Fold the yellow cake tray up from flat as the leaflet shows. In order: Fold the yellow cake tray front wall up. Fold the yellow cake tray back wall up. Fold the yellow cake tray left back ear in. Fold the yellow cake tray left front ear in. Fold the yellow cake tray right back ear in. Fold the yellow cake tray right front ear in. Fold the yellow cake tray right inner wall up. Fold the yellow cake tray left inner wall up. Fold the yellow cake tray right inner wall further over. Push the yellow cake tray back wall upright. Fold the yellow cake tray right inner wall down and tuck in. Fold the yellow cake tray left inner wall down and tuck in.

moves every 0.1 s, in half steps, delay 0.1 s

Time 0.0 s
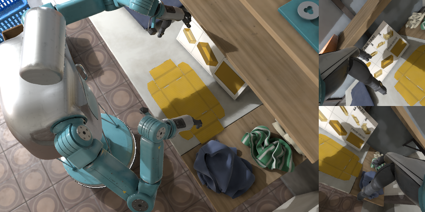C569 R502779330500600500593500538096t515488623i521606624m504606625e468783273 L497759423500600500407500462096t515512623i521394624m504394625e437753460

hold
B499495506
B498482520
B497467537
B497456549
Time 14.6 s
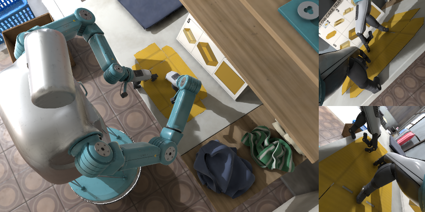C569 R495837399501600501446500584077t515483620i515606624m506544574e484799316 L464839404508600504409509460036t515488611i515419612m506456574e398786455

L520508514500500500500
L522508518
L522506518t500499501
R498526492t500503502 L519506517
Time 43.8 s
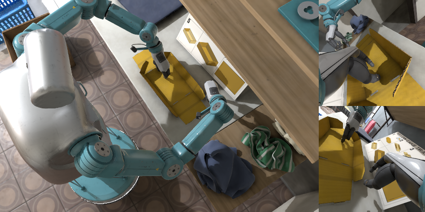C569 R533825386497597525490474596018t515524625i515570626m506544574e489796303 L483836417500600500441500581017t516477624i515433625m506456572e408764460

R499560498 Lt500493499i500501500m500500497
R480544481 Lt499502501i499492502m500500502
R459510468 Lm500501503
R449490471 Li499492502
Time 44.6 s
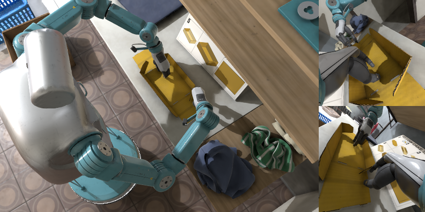C569 R518829382498597525490475596018t515524625i515570626m506544574e482803293 L483836417500600500441500581016t516477624i516434625m506457574e408763460

R469498538 Lt497501500i499492501
R481504543 Li499492501
R491506537 Lt497500500i499492501
R506490510i499501501 L497516499500500500500i499491501
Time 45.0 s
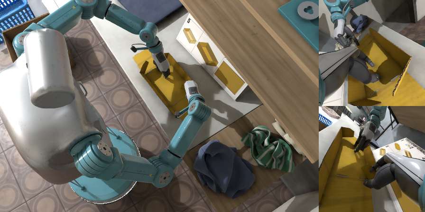C569 R512829390497597525490475596017t515524625i515569625m506544574e480805297 L483836417500600500441500581017t516477624i515432625m506457574e408763460

R519472480
R529460474 Li499491502
R531462478500498500500
R513480470500484500500 Lt497500501
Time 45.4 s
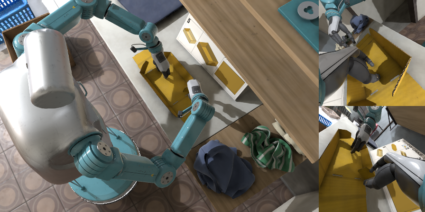C569 R516823387497597525489474596018t515524625i515570626m506544574e482803297 L483836417500600500441500581018t515477624i515431625m506457574e408763460

R490496458500470500500
R475504448501464502500
R466504444501464502500
R451500438500466500500 Lt498500500
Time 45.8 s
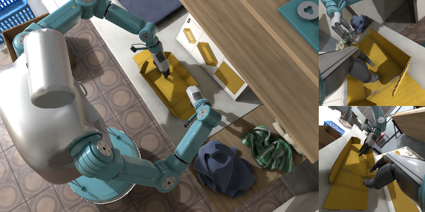C569 R513821377492597525470474592018t515524625i515570626m506544574e485800292 L483836417501600500441500581018t515477625i515430626m506457574e407763460

R435498434498468501500
R427498429498470501500 Li499493500
R429504432498472501500
R449530451499480503500 Lt499500499
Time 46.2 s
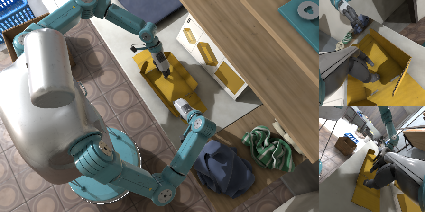C569 R499821362488597522449475582018t515524625i515570626m506544574e482801280 L483836417501600500441500581019t515477625i515428626m506457574e408763460

R471554473499488503500 Li499496500
R489560488 Li499497500
R502552499
R527530515 Li499498501
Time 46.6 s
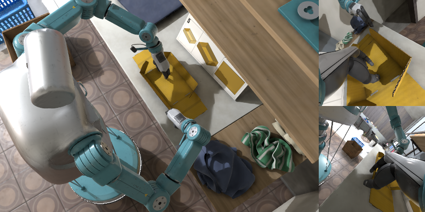C569 R493831356485597521443474578018t515524625i515570626m506544574e476802274 L483836417501600500441501581021t514477624i515427625m506457574e408763460

R546506529 Li500499501
R547488542 Lt500498500
R535482549 Li500499500
R519482554i501500500 L497518502
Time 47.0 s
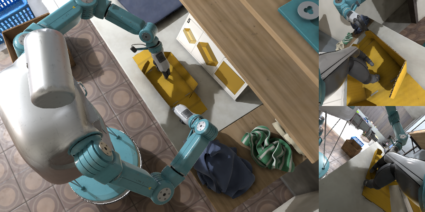C569 R501831363485597521443474578018t515524625i515570626m506544574e480802282 L483836416501600499441501581020t514478624i515428626m506457574e407764460

R502486556 Li499500500
R488492553 Lt500497500
R477498545 Li500501500
R471504535i499501499 Li500502500
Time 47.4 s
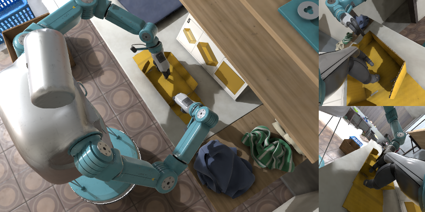C569 R501829374485597520443474578018t515524625i516569626m506544574e484801292 L483836416501600500441501581020t514477624i515428625m506457574e408764460

R472504523 Lt501497500
R491490500 Lt501496500
R513474479 Li500503500
R518462467
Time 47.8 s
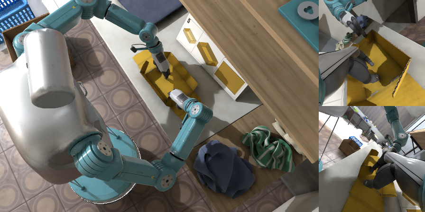C569 R497827377485597521443475578018t515524625i515570625m506544574e482803293 L483836416501600500441501581020t514477624i515428625m506457574e408764460

R517458465i500500501 Li500504500
R539468480506510503500 Li500504500
R569482495514520508500 Li500505500
R581498497515522510500 Lt502495500
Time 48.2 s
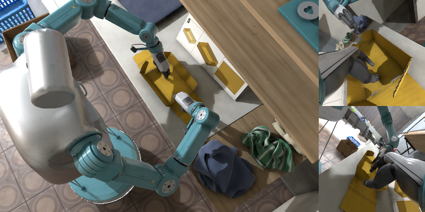C569 R504820371485596525448471580018t515524625i515570626m506544574e485800289 L483836416501600500441501581020t514477625i515428626m506457574e408763460

R578510488511520507500
R566528470506512503500 Li501505499
R550542458 Lt502494499
R527548471500502500500 Li501505499
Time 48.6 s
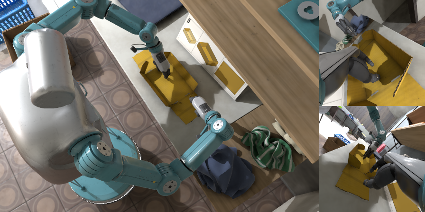C569 R519823367483593534459463583018t515524625i515570626m506544574e486798289 L483836417501600500441500581018t515477625i515430626m506457574e408763460

R510544490
R502528499
Li500502500
hold
